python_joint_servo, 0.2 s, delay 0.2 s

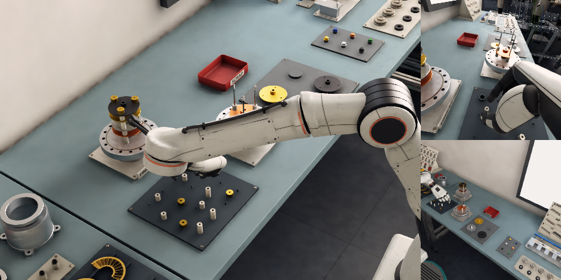R joints -26 22 87 -75 102 118, 661 89 47, 41 -12 -90, -27 -96 0, 11, tips 22 43 176, 22 89 178, 9 62 106, -14 57 93, -30 55 84. Torso joints 335. Base. Camera 3 968 1079, 41 -63 -66, -86 -51 -5
arm.servo_j([-0.458, 0.386, 1.517, -1.303, 1.780, 2.067])
arm.gripper.move(0.011)
arm.move_thumb(0.022, 0.043, 0.176)
arm.move_index(0.022, 0.089, 0.178)
arm.move_middle(0.009, 0.062, 0.106)
arm.move_ring(-0.014, 0.057, 0.093)
arm.move_little(-0.030, 0.055, 0.084)
torso.move(0.335)
base.move(0.000, 0.000, 0.000)

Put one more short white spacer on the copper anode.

arm.servo_j([-0.454, 0.384, 1.529, -1.292, 1.763, 2.071])
arm.move_thumb(0.021, 0.043, 0.176)
arm.move_index(0.021, 0.089, 0.178)
arm.move_middle(0.008, 0.062, 0.105)
